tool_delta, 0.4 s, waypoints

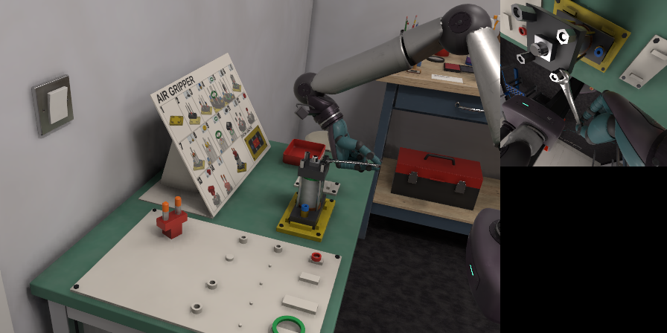R 312 472 962, 83 9 -55, -12 99 -2, 0, tips 15 38 124, 17 51 126, 7 45 63, -10 43 56, -22 42 51. Base. Camera 588, 3 46 89, 100 -6 0

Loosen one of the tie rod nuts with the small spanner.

R497473511503504508500t501514495i502488496m500500500r500500501l501499501 B500500500
